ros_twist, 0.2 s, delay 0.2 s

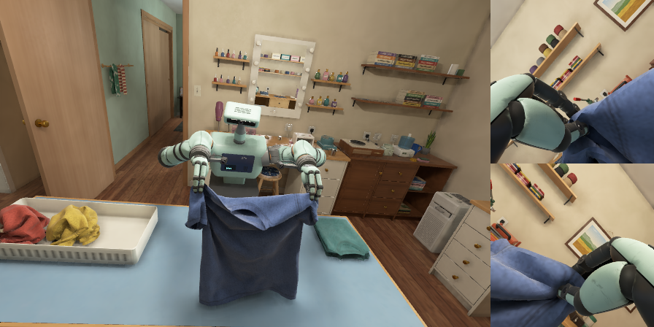R 788 -150 1195, 69 0 -72, 72 0 69, 0, tips 15 39 102, 18 50 106, 4 45 104. L 790 168 1194, 69 0 -72, -72 0 -69, 0, tips 15 -38 102, 18 -49 106, 3 -40 103. Base. Camera 1306 -98 1514, -91 11 -41, 7 99 11

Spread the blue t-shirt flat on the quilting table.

right_twist: {linear: {x: -0.123, y: -0.001, z: -0.122}, angular: {x: -0.01, y: 0.36, z: -0.01}}
right_gripper: {position: 0.000}
right_thumb: {thumb_x: 0.000, thumb_y: 0.000, thumb_z: 0.000}
right_index: {index_x: 0.000, index_y: 0.000, index_z: 0.000}
right_middle: {middle_x: 0.000, middle_y: 0.000, middle_z: 0.000}
left_twist: {linear: {x: -0.122, y: -0.003, z: -0.114}, angular: {x: -0.01, y: 0.30, z: 0.01}}
left_gripper: {position: 0.000}
left_thumb: {thumb_x: 0.000, thumb_y: 0.000, thumb_z: 0.000}
left_index: {index_x: 0.000, index_y: 0.000, index_z: 0.000}
left_middle: {middle_x: 0.000, middle_y: 0.000, middle_z: 0.000}
cmd_vel: {linear: {x: 0.000, y: 0.000}, angular: {z: 0.00}}
